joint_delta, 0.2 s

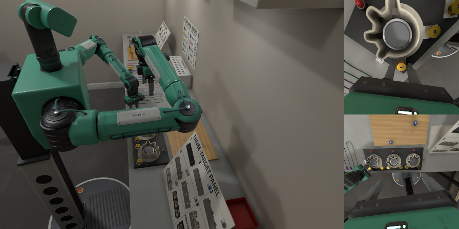R joints 90 12 -68 111 -81 111 -79, 423 31 367, 0 0 -100, 0 -100 0, 110. L joints 75 69 -110 126 64 -66 -6, 393 324 18, 0 0 -100, -94 -34 0, 32. Torso joints 687. Base. Camera 215 -825 900, 29 73 -62, 94 -34 3

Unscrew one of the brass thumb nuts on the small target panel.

R498501498502498499500500 L513496479500492508239500 T503
